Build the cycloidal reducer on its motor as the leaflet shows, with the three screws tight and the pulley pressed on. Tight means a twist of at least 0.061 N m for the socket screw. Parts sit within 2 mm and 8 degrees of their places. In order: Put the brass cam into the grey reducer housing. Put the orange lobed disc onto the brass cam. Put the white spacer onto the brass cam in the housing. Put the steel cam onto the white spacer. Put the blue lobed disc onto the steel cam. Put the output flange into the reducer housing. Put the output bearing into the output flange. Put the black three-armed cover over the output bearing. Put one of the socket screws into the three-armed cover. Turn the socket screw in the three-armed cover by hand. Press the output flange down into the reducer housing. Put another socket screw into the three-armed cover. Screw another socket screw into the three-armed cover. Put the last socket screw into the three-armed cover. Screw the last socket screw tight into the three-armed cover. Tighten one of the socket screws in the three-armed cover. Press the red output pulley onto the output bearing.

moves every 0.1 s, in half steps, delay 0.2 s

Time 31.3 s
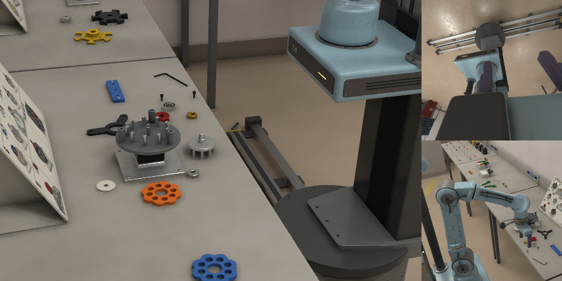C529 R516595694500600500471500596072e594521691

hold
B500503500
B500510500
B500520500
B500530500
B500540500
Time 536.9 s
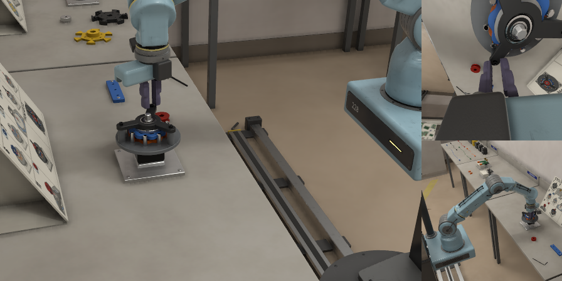C529 R476658567501600500422501438008e537564599

R502500500
hold
hold
hold
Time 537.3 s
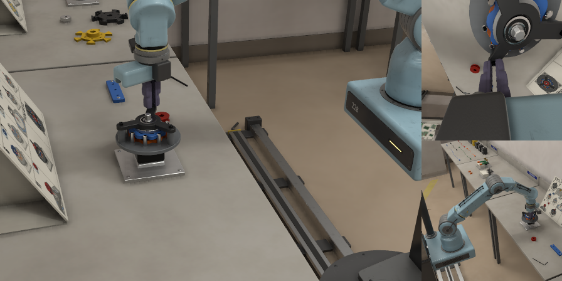C529 R475658567501600500422500438007e537564599

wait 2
R502500500500512500500
R502500500500522500500
R502500500500526500500
R502500500500528500500
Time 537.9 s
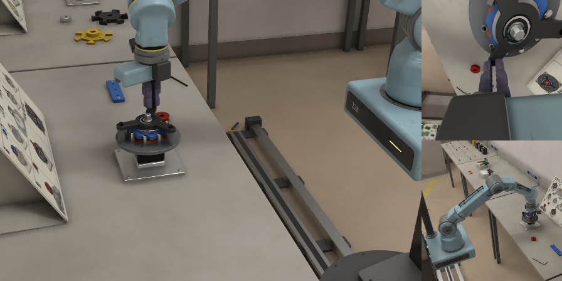C529 R476658567501600500418500442006e537564599

R502500500500528500500
R502500498500528500500
R502500500500528498500
R502500500500528498500
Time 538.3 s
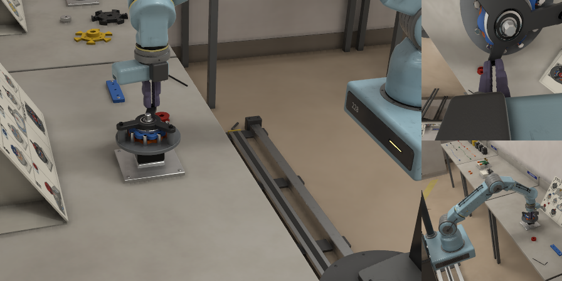C529 R476658567500600499408500460006e538563597

R502500500500528500500
R502500500500528500500
R502500500500528500500
R502502500500528500500
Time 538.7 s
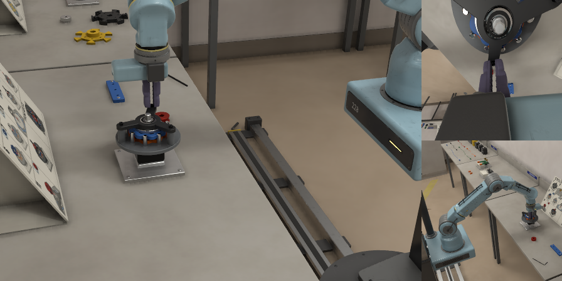C529 R476658567500600499402500480006e538563595

R502502500500528500500
R502502500500528498500
R502502500500528498500
R502502500500526500500
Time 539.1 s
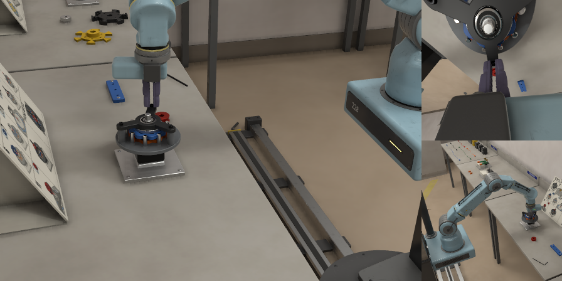C529 R476658567500600499400500499006e539562594

R502502500500520500500
R502502500500514498500
R502502500500510498500
R502502500500510500500
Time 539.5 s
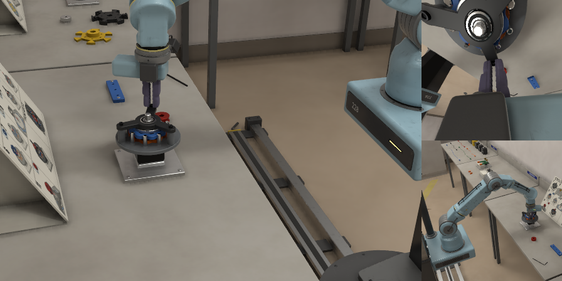C529 R476658567500600499401500517006e539562592

R502502500500510500500
R502502500502510498500
R502502500502510498500
R502502500500508500500
